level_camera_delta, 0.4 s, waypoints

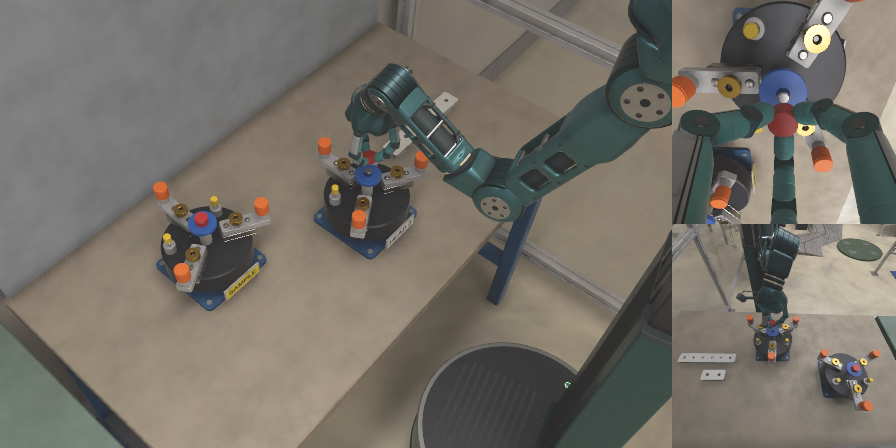R 76 1016 942, 0 100 0, 37 0 -93, 18, tips 0 -18 151, 15 9 152, -15 9 152. Camera 1221, 1 80 60, 100 -1 0

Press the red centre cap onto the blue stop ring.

R501523502500500501501t500528483i466480472m534480472
